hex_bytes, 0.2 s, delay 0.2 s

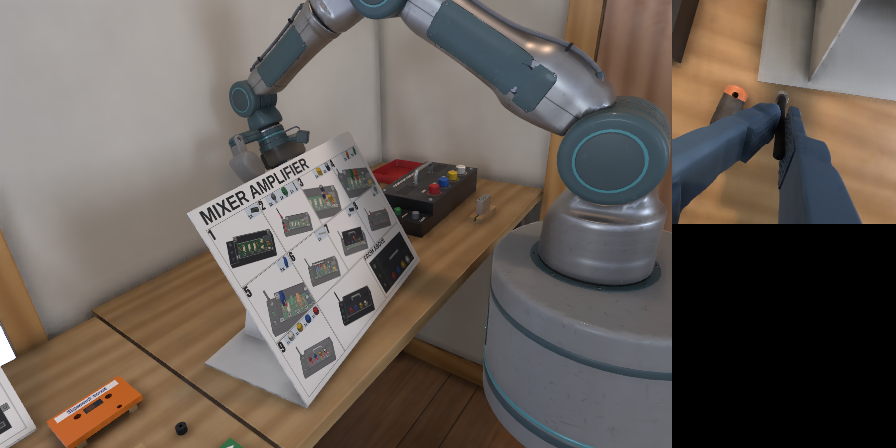R -99 377 898, 34 90 -27, -63 0 -78, 6. Base. Camera 1282, -3 43 90, 100 7 0

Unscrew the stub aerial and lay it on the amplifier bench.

7E280483F7F97F7802EA4800800800
